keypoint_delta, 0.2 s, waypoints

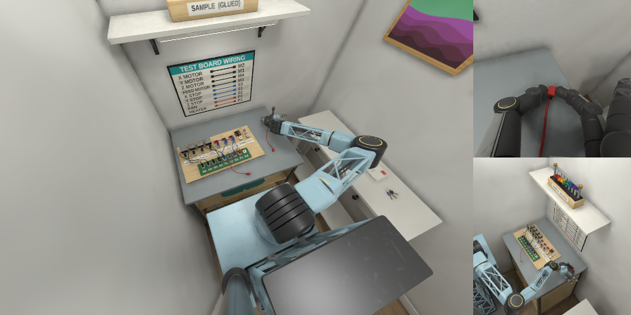R 254 879 924, 1 56 83, 100 3 -3, 13, tips 0 -20 176, 30 121 160, 0 16 179, -30 125 157. Base. Camera 898, 0 84 54, 100 0 0

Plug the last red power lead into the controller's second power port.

R500503501516502499489501500t500516493i500496503m500477489r500493506 B500500500
